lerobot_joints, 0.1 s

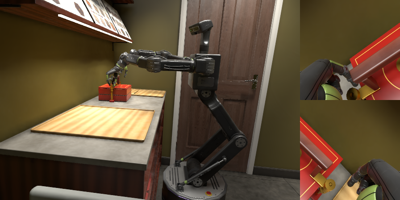R joints 102 36 -99 68 85 -58 25, 667 -217 1032, 0 0 -100, 98 19 0, 22, tips 15 21 124, 16 73 125, 6 43 74, -10 40 66, -21 39 59. L joints 89 13 -82 61 57 -72 53, 675 60 994, 0 0 -100, -100 -4 0, 9, tips 1 -30 125, 28 -66 125, 7 -44 70, -9 -39 63, -21 -39 56. Torso joints 404. Base. Camera 289 1425 1196, 7 -97 -22, -100 -8 4
{"right_j1.pos": 102.5, "right_j2.pos": 35.6, "right_j3.pos": -99.4, "right_j4.pos": 68.0, "right_j5.pos": 85.3, "right_j6.pos": -57.6, "right_j7.pos": 25.1, "right_grip.pos": 23, "right_thumb_x.pos": 15.3, "right_thumb_y.pos": 20.9, "right_thumb_z.pos": 124.1, "right_index_x.pos": 15.6, "right_index_y.pos": 73.2, "right_index_z.pos": 125.2, "right_middle_x.pos": 6.4, "right_middle_y.pos": 43.4, "right_middle_z.pos": 74.4, "right_ring_x.pos": -10.3, "right_ring_y.pos": 40.2, "right_ring_z.pos": 65.8, "right_little_x.pos": -21.5, "right_little_y.pos": 39.3, "right_little_z.pos": 59.3, "left_j1.pos": 89.3, "left_j2.pos": 13.3, "left_j3.pos": -82.4, "left_j4.pos": 61.0, "left_j5.pos": 56.8, "left_j6.pos": -72.2, "left_j7.pos": 52.5, "left_grip.pos": 10, "left_thumb_x.pos": 1.4, "left_thumb_y.pos": -30.5, "left_thumb_z.pos": 124.9, "left_index_x.pos": 28.3, "left_index_y.pos": -66.0, "left_index_z.pos": 125.4, "left_middle_x.pos": 6.7, "left_middle_y.pos": -43.7, "left_middle_z.pos": 70.1, "left_ring_x.pos": -9.4, "left_ring_y.pos": -39.5, "left_ring_z.pos": 63.4, "left_little_x.pos": -21.5, "left_little_y.pos": -39.4, "left_little_z.pos": 56.4, "t1.pos": 403.5, "forward.pos": 0.0, "left.pos": 0.0, "turn_left.pos": 0.0}

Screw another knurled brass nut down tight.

{"right_j1.pos": 102.5, "right_j2.pos": 35.6, "right_j3.pos": -99.4, "right_j4.pos": 68.0, "right_j5.pos": 85.3, "right_j6.pos": -57.6, "right_j7.pos": 25.1, "right_grip.pos": 23, "right_thumb_x.pos": 15.4, "right_thumb_y.pos": 20.7, "right_thumb_z.pos": 124.2, "right_index_x.pos": 15.5, "right_index_y.pos": 73.2, "right_index_z.pos": 125.1, "right_middle_x.pos": 6.3, "right_middle_y.pos": 43.5, "right_middle_z.pos": 74.6, "right_ring_x.pos": -10.4, "right_ring_y.pos": 40.5, "right_ring_z.pos": 65.0, "right_little_x.pos": -21.1, "right_little_y.pos": 39.1, "right_little_z.pos": 59.3, "left_j1.pos": 89.3, "left_j2.pos": 13.3, "left_j3.pos": -82.4, "left_j4.pos": 61.0, "left_j5.pos": 56.8, "left_j6.pos": -72.2, "left_j7.pos": 52.5, "left_grip.pos": 17, "left_thumb_x.pos": 15.2, "left_thumb_y.pos": -25.4, "left_thumb_z.pos": 124.4, "left_index_x.pos": 15.1, "left_index_y.pos": -69.5, "left_index_z.pos": 125.4, "left_middle_x.pos": 6.6, "left_middle_y.pos": -43.8, "left_middle_z.pos": 69.6, "left_ring_x.pos": -9.4, "left_ring_y.pos": -39.5, "left_ring_z.pos": 63.1, "left_little_x.pos": -21.3, "left_little_y.pos": -39.9, "left_little_z.pos": 56.0, "t1.pos": 403.5, "forward.pos": 0.0, "left.pos": 0.0, "turn_left.pos": 0.0}
